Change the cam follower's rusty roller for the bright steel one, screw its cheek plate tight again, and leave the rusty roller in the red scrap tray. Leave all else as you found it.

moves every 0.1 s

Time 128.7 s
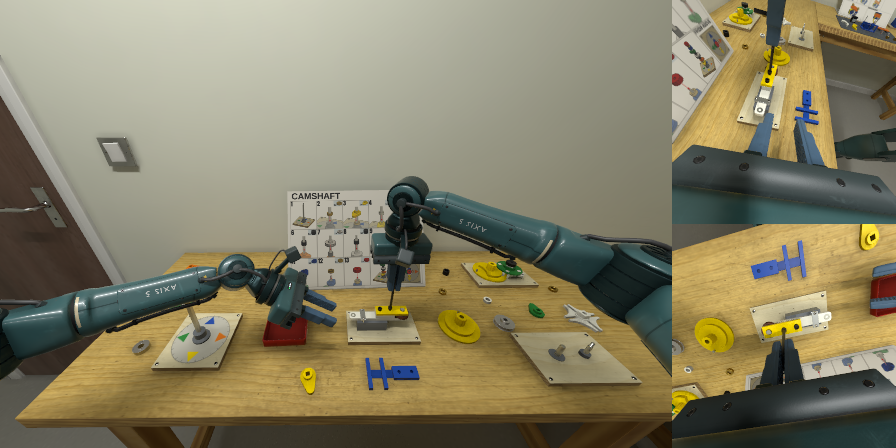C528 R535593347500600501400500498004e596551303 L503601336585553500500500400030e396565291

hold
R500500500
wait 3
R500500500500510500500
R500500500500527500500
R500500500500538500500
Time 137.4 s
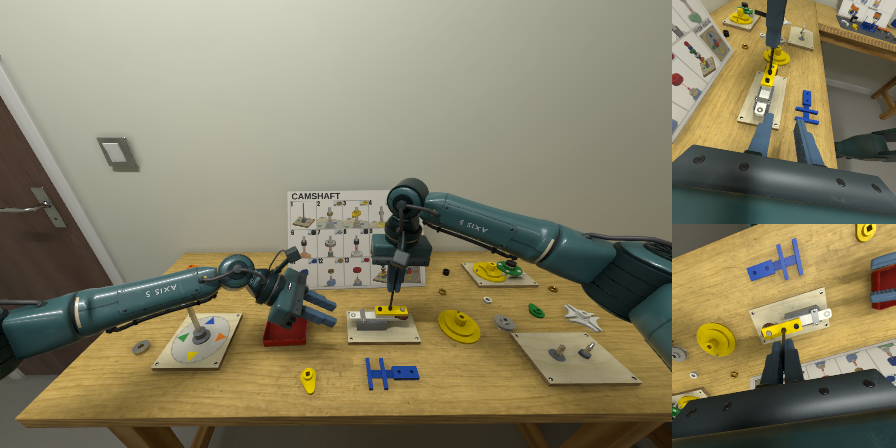C528 R535594347500600501400500506004e597550303 L503602336585553500500500400030e396565291

R500497500
hold
hold
hold
R500499501499504500500e499508500
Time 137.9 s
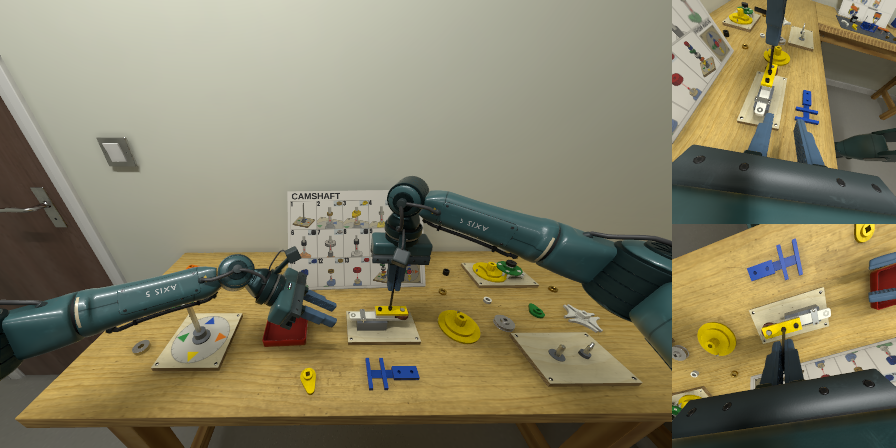C528 R535593347500600501400500505004e596550303 L503602336585553500500500400030e396565291

R500498501499508500500
R500497501499509500500
R500497500500510500500
R500499500500511500500
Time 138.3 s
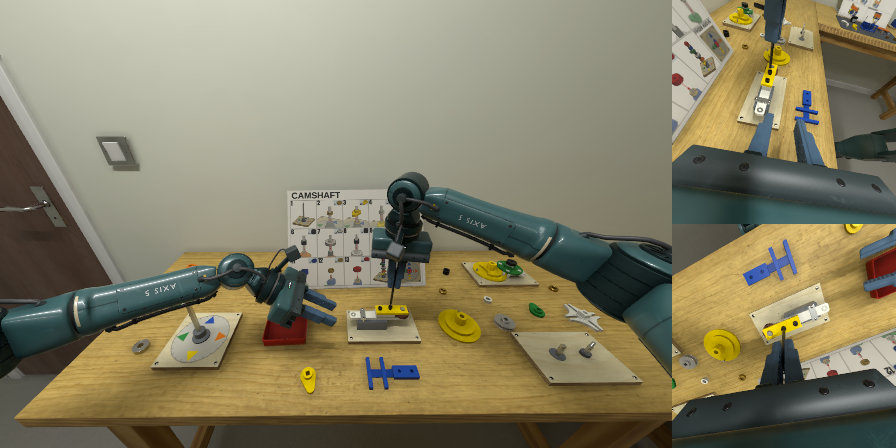C528 R535591347500600500402500519004e596551304 L503601336585553500500500400030e396564291

R501500500500512500500
R500500500499512500500
R500500500500513500500
R499500500500513500500
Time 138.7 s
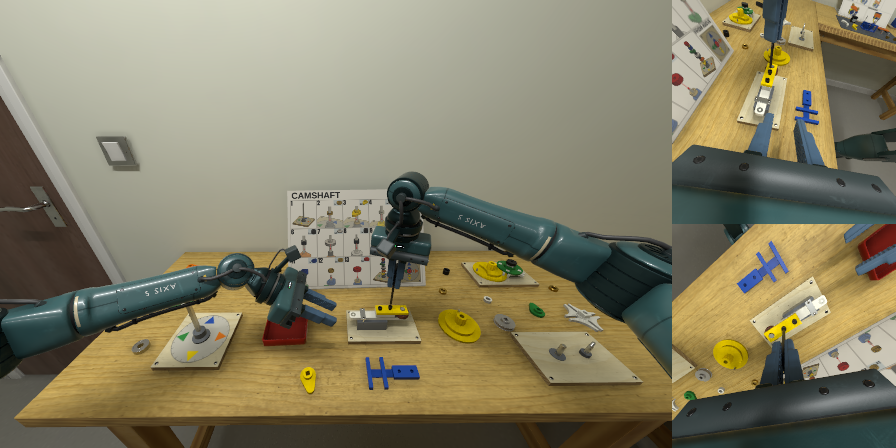C528 R535591347500600500407500537004e595551304 L503601336585553500500500400030e396565291

R499500500500514500500
R499500500500514500500
R499500500500515500500
R499500500500515500500
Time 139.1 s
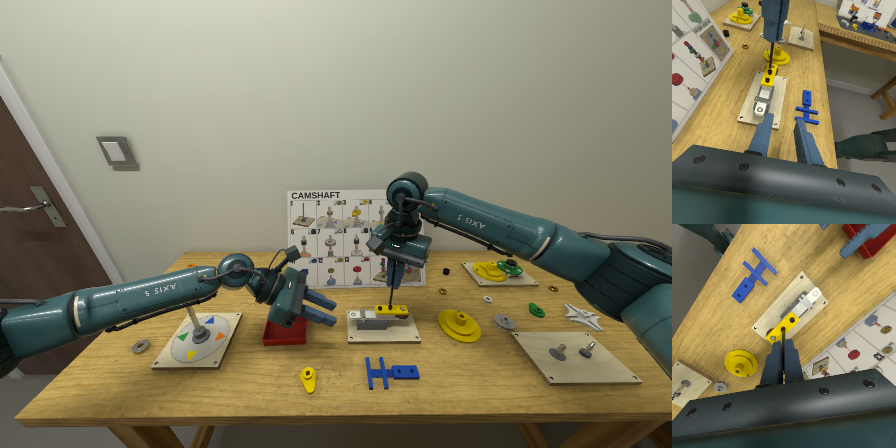C528 R535591347500600500418500557004e595551304 L503601336585553500500500400030e396565291

R499500500500515500500
R498500500500516500500
R497501500500517500500
R497500500500517500500
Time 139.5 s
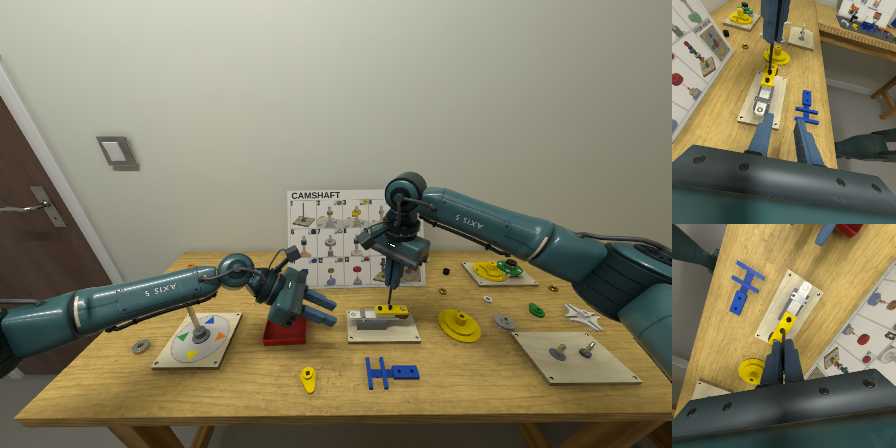C528 R534591348500600499434500575004e594551304 L503601336585553500500500400030e396565291

R497500500500517500500
R497500500500517500500
R497500500500517500500
R498500500500517500500
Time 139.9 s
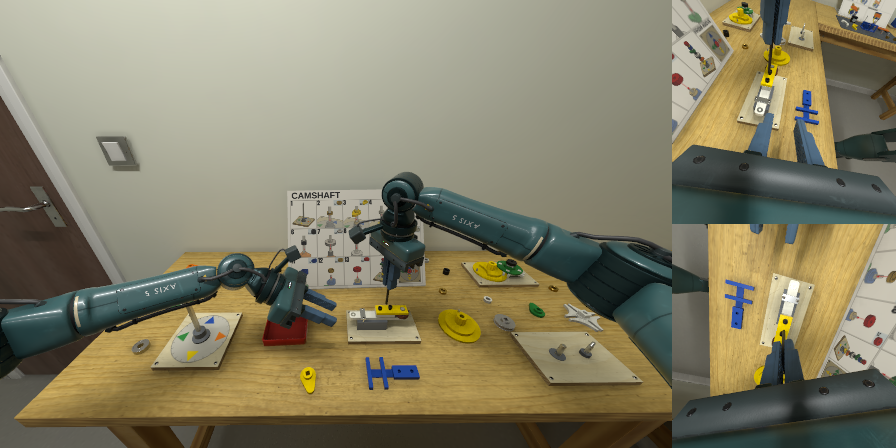C528 R533591348500600499457500590004e593551305 L503601336585553500500500400030e396565291

R498500500500517500500
R498500500500518500500
R498501500500518500500
R498501500500518500500
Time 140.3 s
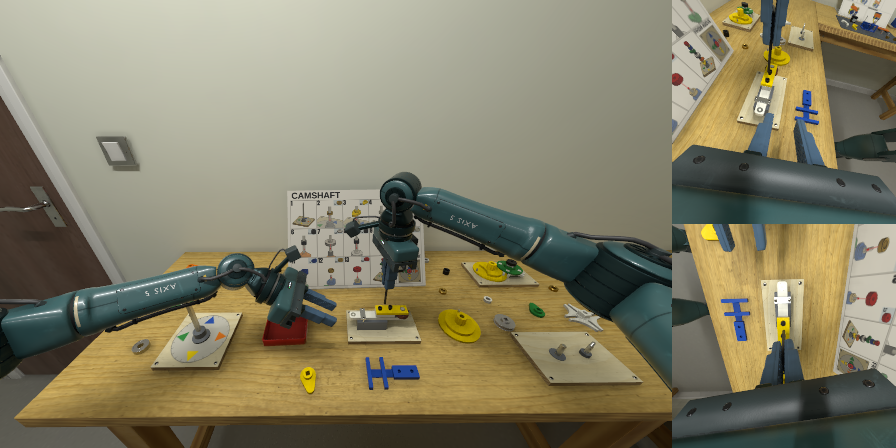C528 R532592348500600499483500599004e593552305 L503601336585553500500500400030e396565291

R498500500500517500500
R498499500500518500500
R498500500500518500500
R498500500500517500500
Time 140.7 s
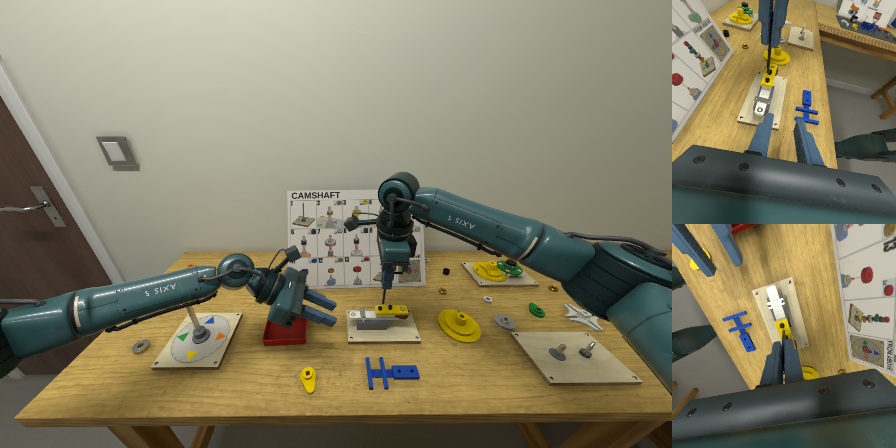C528 R532592348500600500510500599004e592552305 L503601336585553500500500400030e396565291

R498500499500517500500
R499500499500518500500
R499501500500517500500
R499501500500517500500
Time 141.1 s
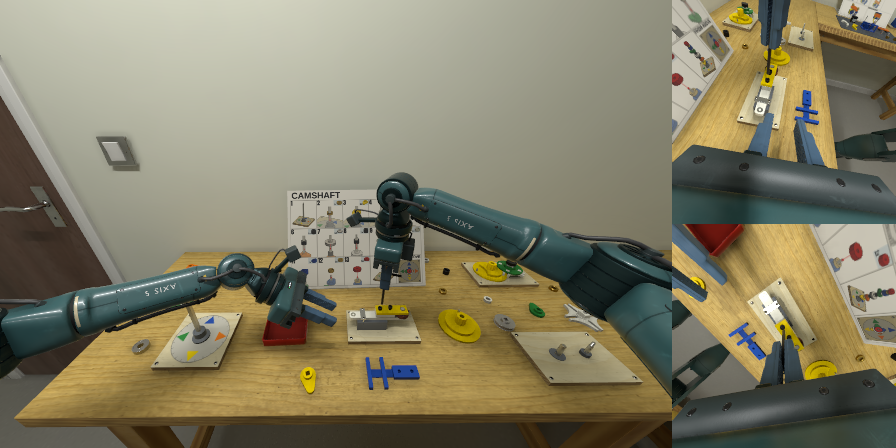C528 R531592348500600500536500593004e592552305 L503601336585553500500500400030e396565291

R499500500500516500500
R500500500500516500500
R500501500500516500500
R500501500500515500500
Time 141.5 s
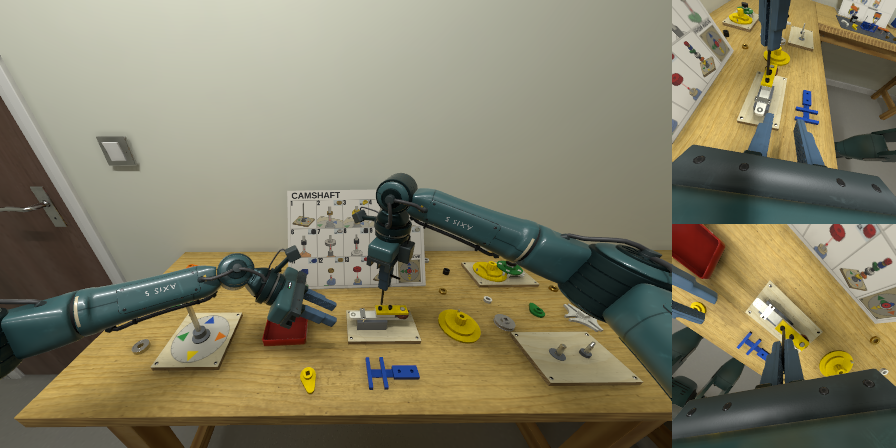C528 R531592347499600500559501581004e592552305 L503601336585553500500500400030e396565291

R499500499500515500500
R499500499500515500500
R499501500500514500500
R499501500500513500500
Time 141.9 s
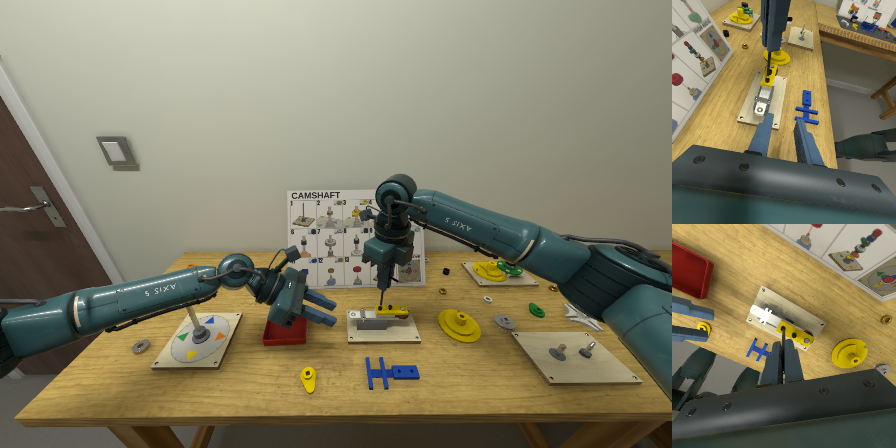C528 R531592347499600500575501566004e591553306 L503601336585553500500500400030e396565291

R500501500500513500500
R500501500500512500500
R500501500500511500500
R500501500500511500500
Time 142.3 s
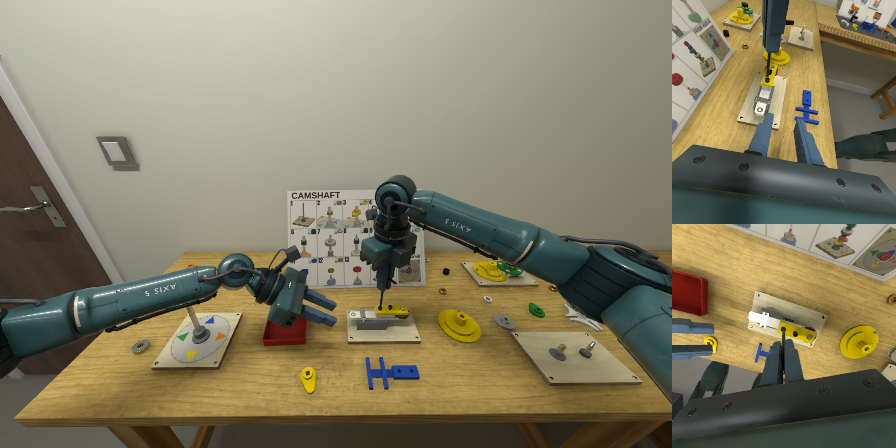C528 R531593347499600500586501550004e591553305 L503601336585553500500500400030e396565291

R500501499500511500500
R500500499500510500500
R500500500500508500500
R500501500500505500500
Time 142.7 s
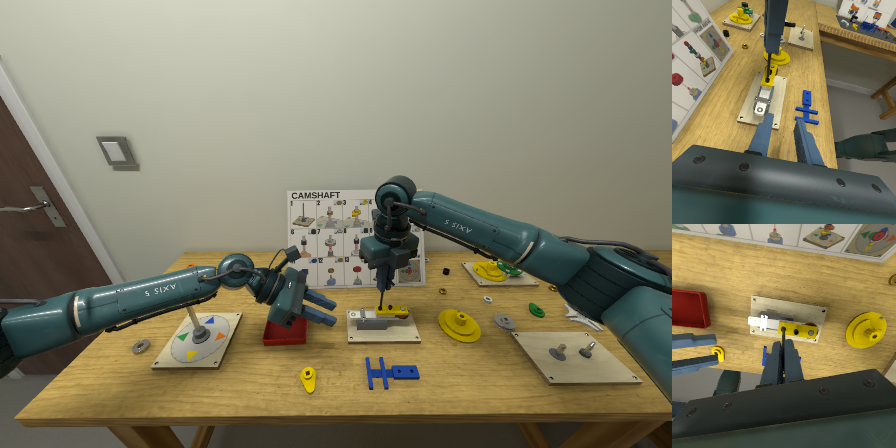C528 R531593347499600500593501537004e591553305 L503601336585553500500500400030e396565291

hold
R500500500
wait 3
R500501500
R500502500
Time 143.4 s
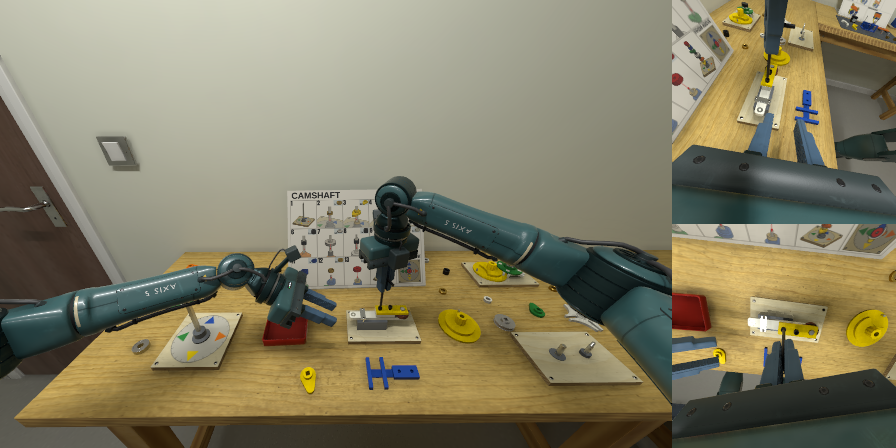C528 R531593347499600500594501535004e591554305 L503601336585553500500500400030e396565291

R500503500
R500502500
R500502500
R500502500
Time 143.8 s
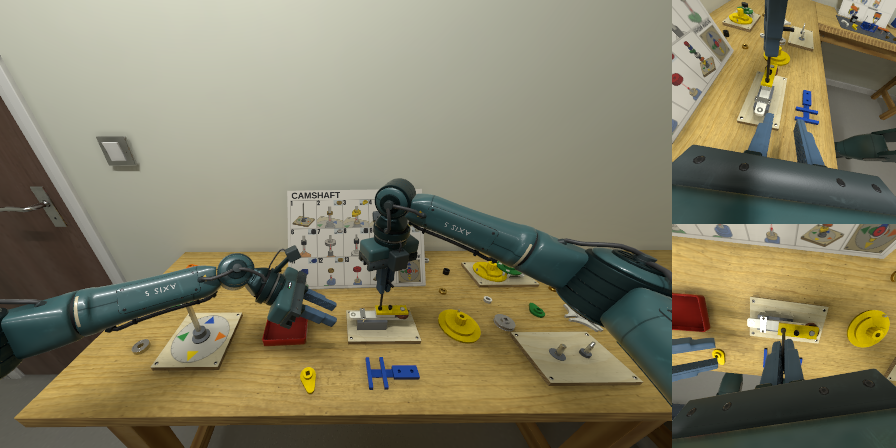C528 R531594347499600500594501535004e592554305 L503601336585553500500500400030e396565291

R500502500
R500502500
hold
hold
R500500500
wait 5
R500499500
R499498501499500499500
R499497501
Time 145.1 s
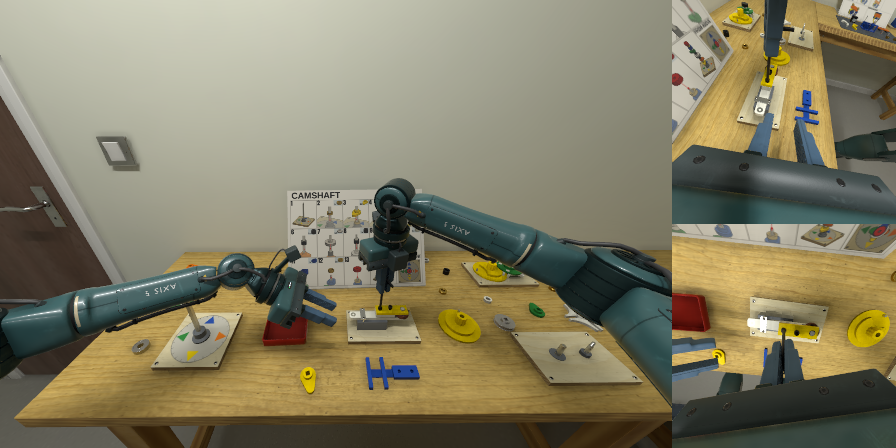C528 R530594347500600499594500535004e591554306 L503601336585553500500500400030e396565291

R500498500
hold
R500499500
hold
hold
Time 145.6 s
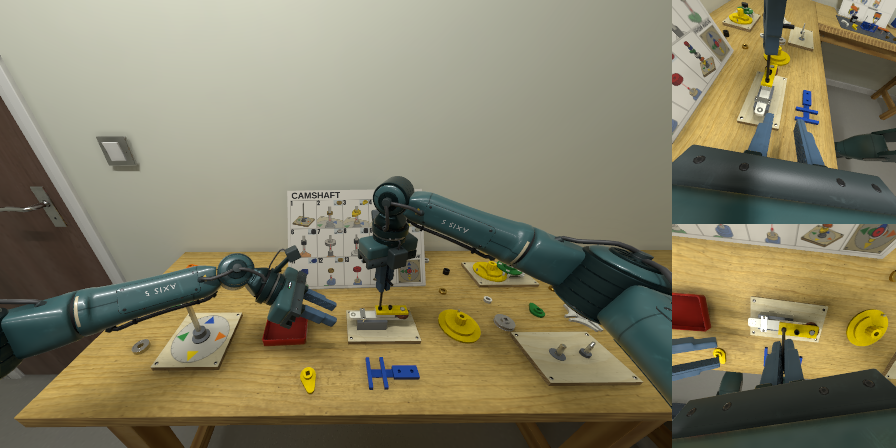C528 R530593347500600499594500535004e591553306 L503601336585553500500500400030e396565291

hold
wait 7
Re501494500
hold
hold
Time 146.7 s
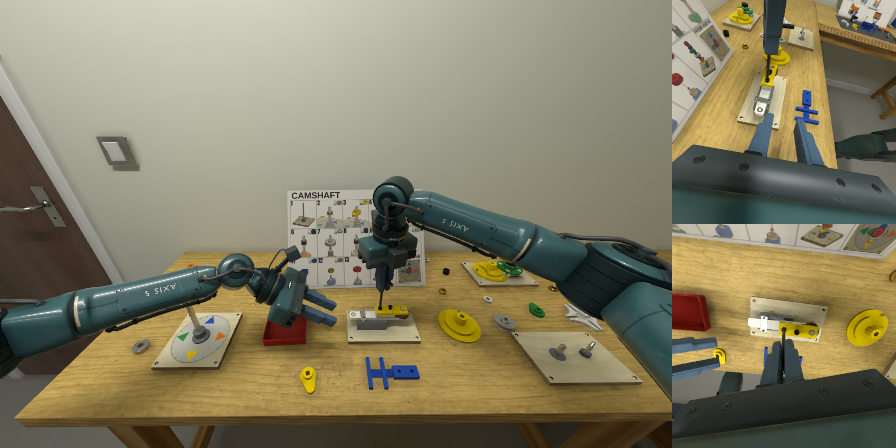C528 R530593347500600499594500535004e591552306 L503601336585553500500500400030e396565291

hold
hold
hold
hold
hold
hold
hold
R501500500
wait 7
R500502500
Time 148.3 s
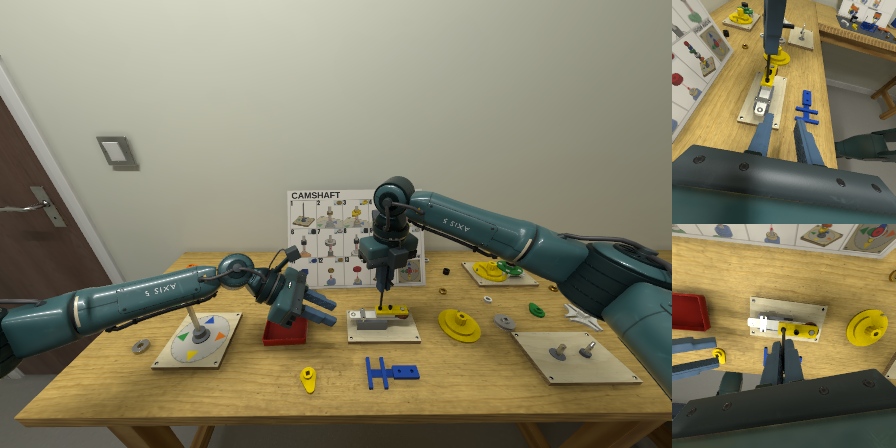C528 R531593347500600499594500535004e591552306 L503601336585553500500500400030e396565291

R500503500
R500503500
R500502499
R500503499
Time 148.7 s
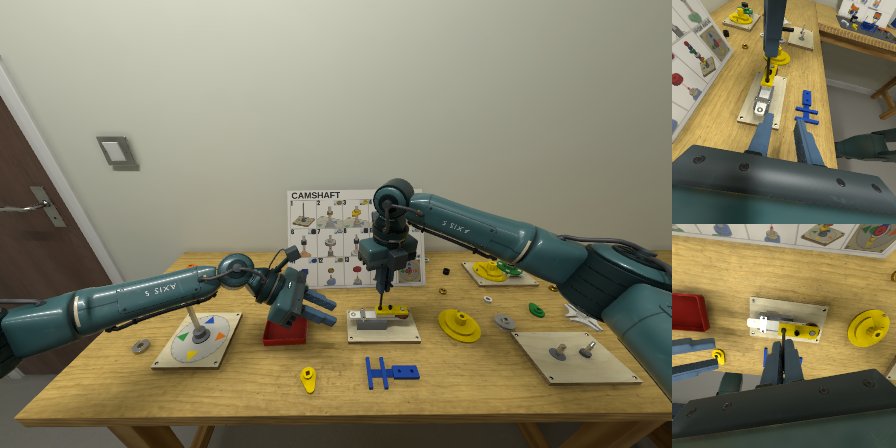C528 R530594347500600499594500535004e591553306 L503601336585553500500500400030e396565291

R500503500
R499504500499500499500
R500500500500500500500
hold
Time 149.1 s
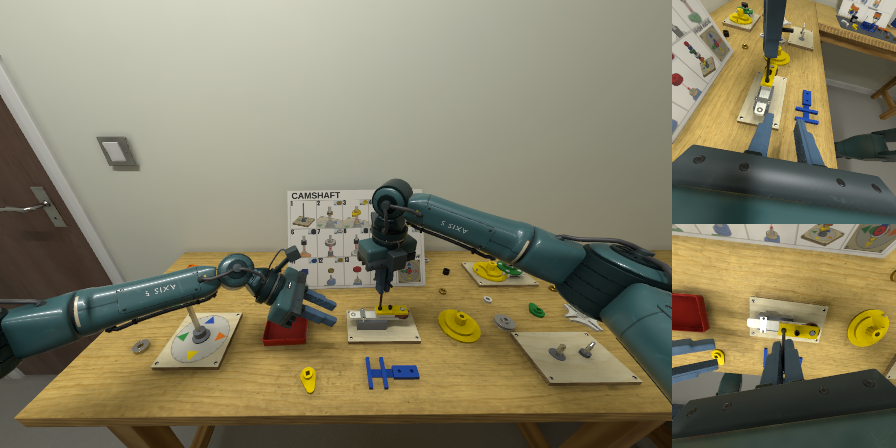C528 R530594347500600499594500535004e591552306 L503601336585553500500500400030e396565292

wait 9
R500501500
R500502500
R500503500
R500503500500498500500
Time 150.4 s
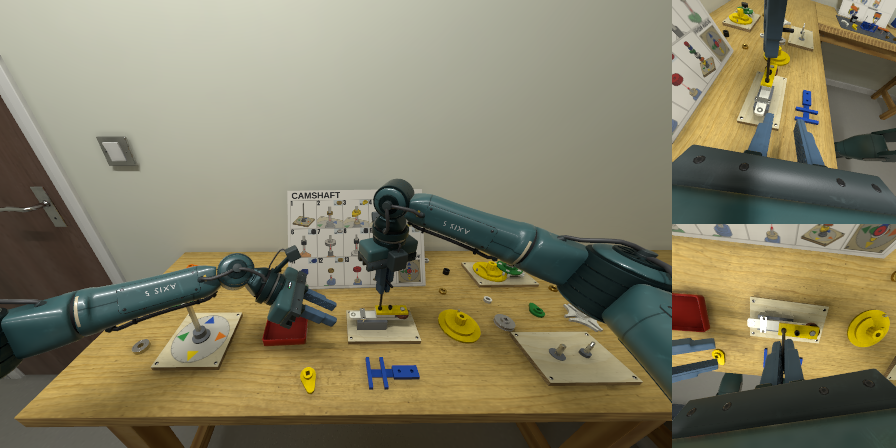C528 R530594347500600500594500535004e591553306 L503601336585553500500500400030e396565292

R500503500500495500500
R500503500500493500500
R500503500500492500500
R500503500500492500500
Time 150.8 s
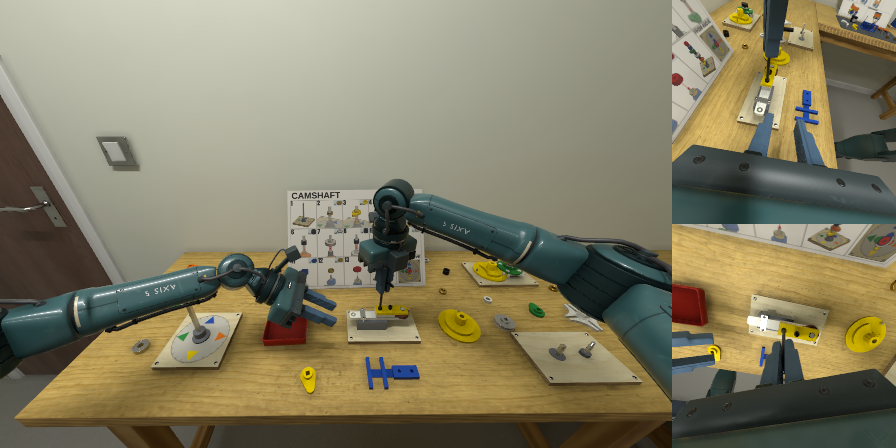C528 R530594347500600500590500544004e591553306 L503601336585553500500500400030e396565292

R500502500500492500500
R500502500500491500500
R500503500500491500500
R500503500500492500500
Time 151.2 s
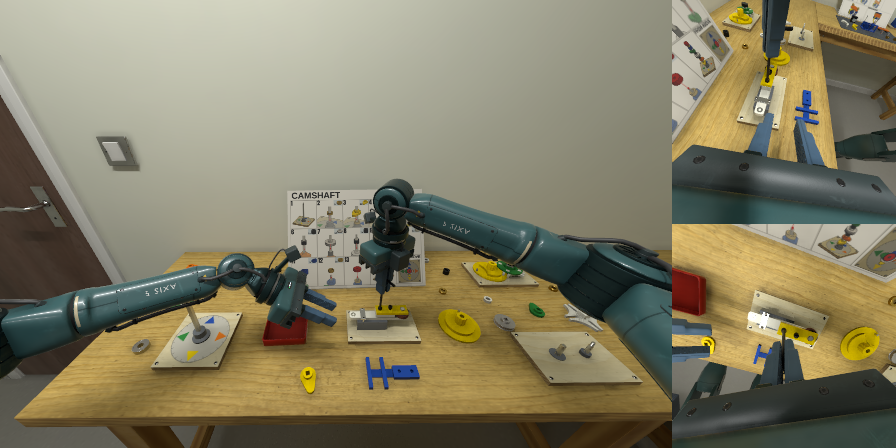C528 R530594347500600500584500555004e591552306 L503601336585553500500500400030e396565292

R500502500500492500500
R500502501499492500500
R500503501499492500500
R500503500500492500500
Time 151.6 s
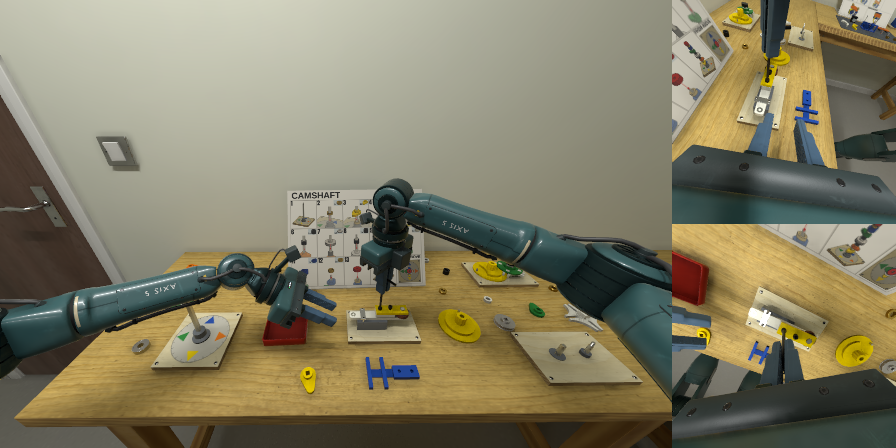C528 R530594347500600499577500564004e591552306 L503601336585553500500500400030e396565292

R500502500501492500500
R500502500500492500500
R500503500500492500500
R500503500500492500500
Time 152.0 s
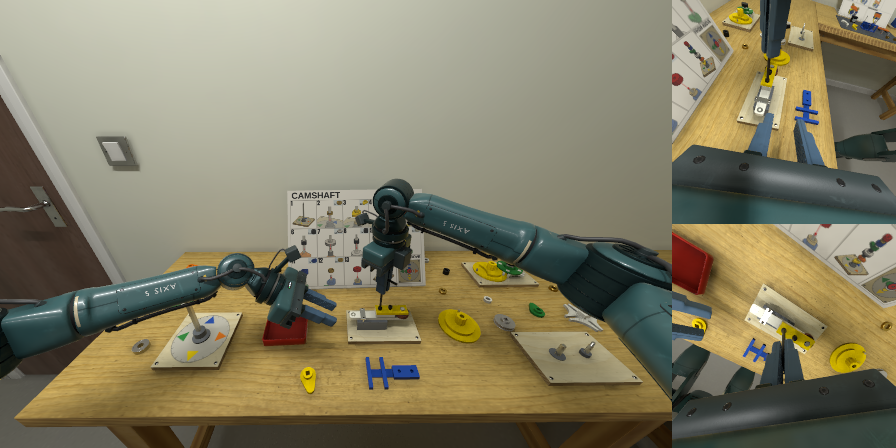C528 R530594347501600500568500573004e591552306 L503601336585553500500500400030e396565292

R500502500500492500500
R500502500500491500500
R500503500500492500500
R500503500500492500500
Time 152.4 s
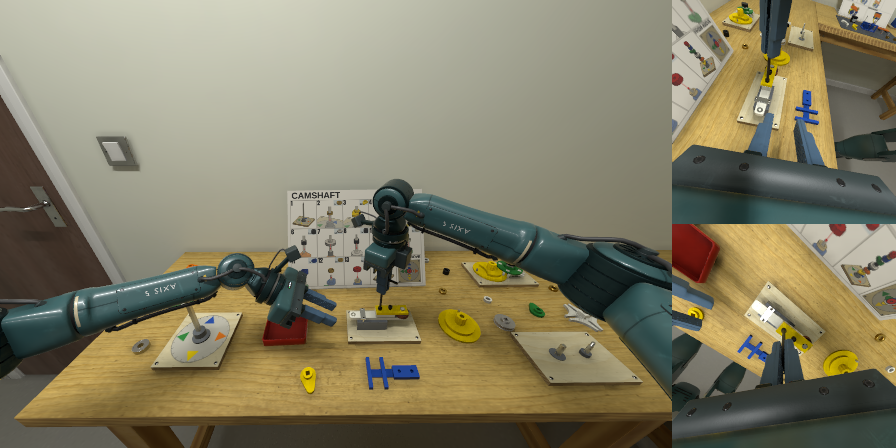C528 R530594347501600500559499581004e591552306 L503601336585553500500500400030e396565291

R500502500500492500500
R500502500500492500500
R500501500500492500500
R500499500500503500500
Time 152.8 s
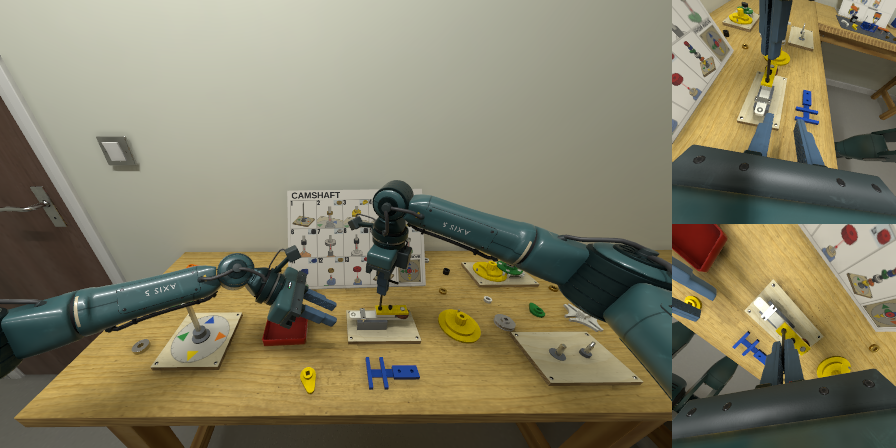C528 R530595347501600500549499587004e591552305 L503601336585553500500500400030e396565291

hold
hold
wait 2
R500501500
R500502500
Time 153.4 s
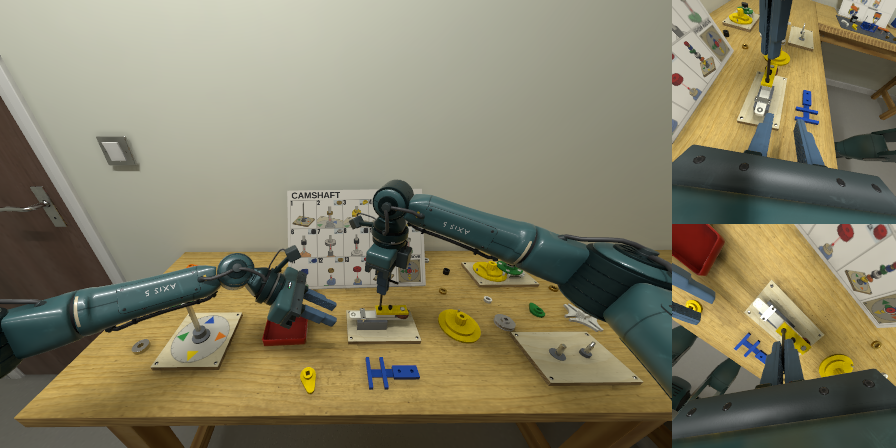C528 R530595347501600500553499585004e591552306 L503601336585553500500500400030e396565291

R500503500
R500503500
R500504500
hold
hold
R500503500
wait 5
R500504500
R500505500
hold
R500505500500496500500
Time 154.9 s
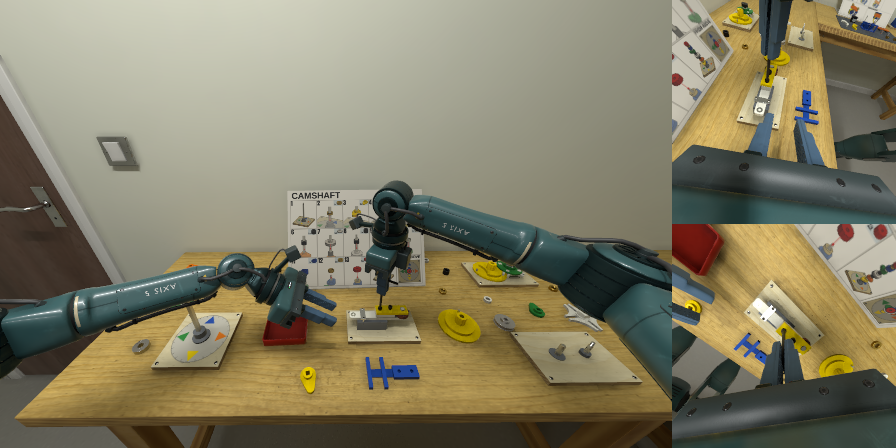C528 R530595347501600501553499585004e591552306 L503601336585553500500500400030e396565292

R500505500500489500500
R501505500500484500500
R501506501499482500500
R501505501499482500500
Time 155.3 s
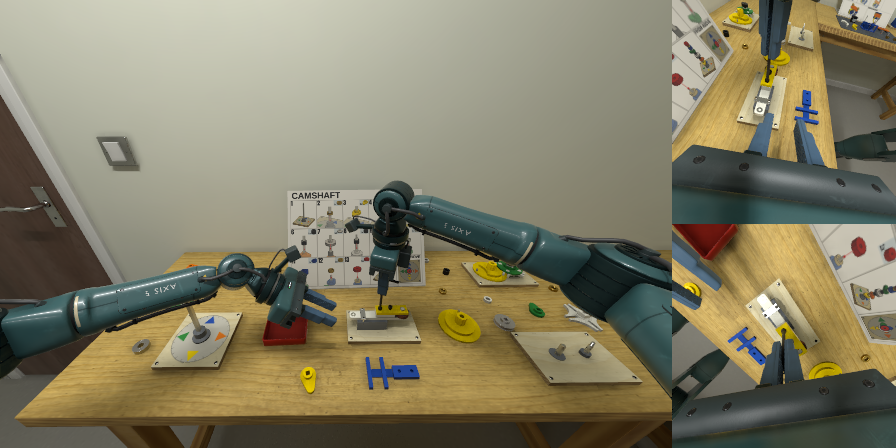C528 R530595347500600501535499594004e592552306 L503601336585553500500500400030e396565292

R500505500500481499500
R500505500500481499500
R500506500500482500500
R500506500500482500500
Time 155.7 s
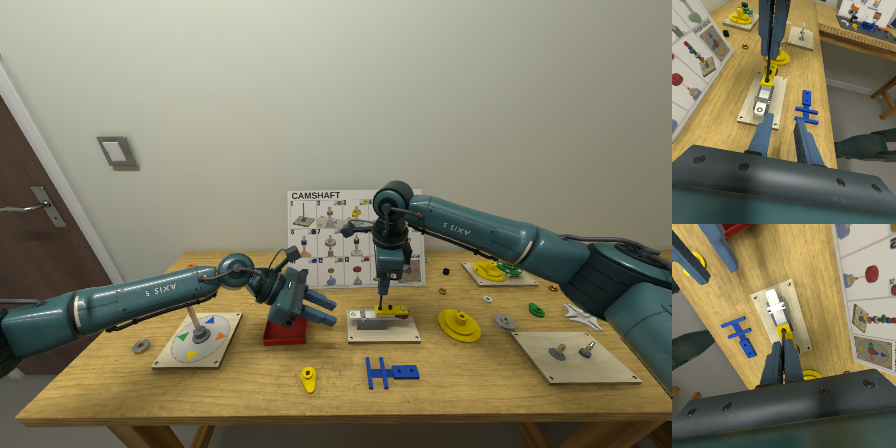C528 R530595347501600501508499600004e592552306 L503601336585553500500500400030e396565292

R501505500500482500500
R500505500500481499500
R500506500500482499500
R501506500500482500500
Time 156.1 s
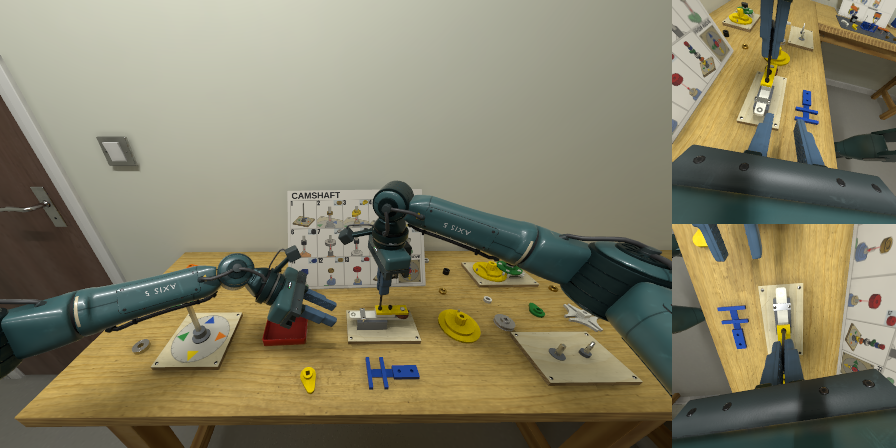C528 R530595347501600502480498598004e592552306 L503601336585553500500500400030e396565292

R501505500499482500500
R500505500499481499500
R500506500500481499500
R501506500500482500500
